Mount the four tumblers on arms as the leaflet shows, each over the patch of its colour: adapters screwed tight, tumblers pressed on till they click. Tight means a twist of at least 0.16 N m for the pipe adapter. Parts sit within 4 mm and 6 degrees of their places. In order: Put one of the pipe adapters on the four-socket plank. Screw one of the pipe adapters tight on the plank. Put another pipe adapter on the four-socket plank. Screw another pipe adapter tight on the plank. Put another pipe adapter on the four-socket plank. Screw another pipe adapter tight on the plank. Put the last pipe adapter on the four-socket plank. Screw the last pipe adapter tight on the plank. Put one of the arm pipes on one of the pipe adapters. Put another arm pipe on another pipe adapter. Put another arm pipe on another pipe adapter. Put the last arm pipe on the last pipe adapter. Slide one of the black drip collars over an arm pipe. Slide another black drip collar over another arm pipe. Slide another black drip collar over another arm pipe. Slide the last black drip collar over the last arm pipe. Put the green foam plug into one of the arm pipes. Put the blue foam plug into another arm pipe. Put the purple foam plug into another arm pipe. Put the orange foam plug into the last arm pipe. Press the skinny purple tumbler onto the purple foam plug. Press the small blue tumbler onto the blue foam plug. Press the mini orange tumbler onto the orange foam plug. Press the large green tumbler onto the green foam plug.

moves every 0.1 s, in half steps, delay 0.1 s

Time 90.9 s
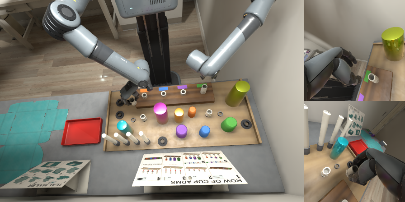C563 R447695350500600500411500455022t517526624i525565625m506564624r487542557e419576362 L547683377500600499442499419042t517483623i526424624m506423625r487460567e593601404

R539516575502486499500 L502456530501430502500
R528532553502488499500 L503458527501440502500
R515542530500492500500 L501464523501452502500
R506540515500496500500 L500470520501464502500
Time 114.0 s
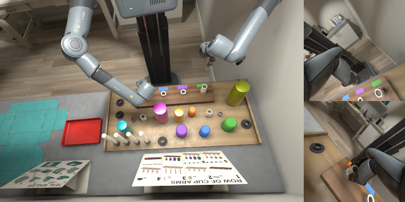C563 R457711367499600500475500597021t517526623i525565625m506563624r486542557e406609367 L548669386500600499509499400042t517483623i526424624m506423625r487460567e602592420

R503498503499606498500
R505498502499606498500m500492497r500501500
R505500502499606498500
R505500502499606498500
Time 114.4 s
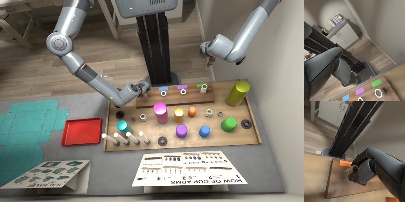C563 R457711367499600500552500585021t517526623i525565625m506562624r486543556e388611375 L548669387500600499509499400042t517483623i526424624m506423625r487460567e602592420

R504500500497608499500e432484549
R503500501497606499500
R503500501497596499500
R504502500499582498500
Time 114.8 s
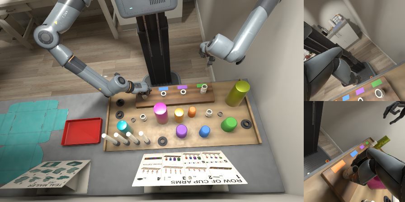C563 R458711367499600500598501522021t516526623i525565625m506562624r486543557e374608385 L548669387500600499509499400042t517483623i526424624m506423625r487460567e602592420

R507502501499578498500
R507500501499578498500e548436440
R504500498499580498500e538470462
R502502499499580503500e504518500
